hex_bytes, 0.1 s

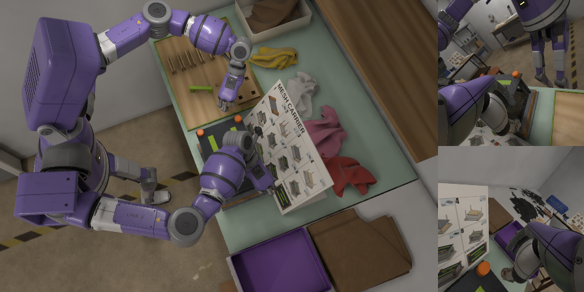R 84 1180 307, 1 100 0, 63 -1 -78, 36, tips 14 21 124, 23 72 125, 7 73 125, -10 40 66. L -30 1199 625, 1 100 1, 40 -1 92, 30, tips 15 -25 124, 23 -70 125, 7 -70 125, -10 -40 66. Base. Camera 1414, -5 94 35, 100 5 0

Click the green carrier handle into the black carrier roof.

7658357C28028006389EE8008008008008008008008008008008008008D488E8767F47FF773A63800800800800800800800800800800800800800800800
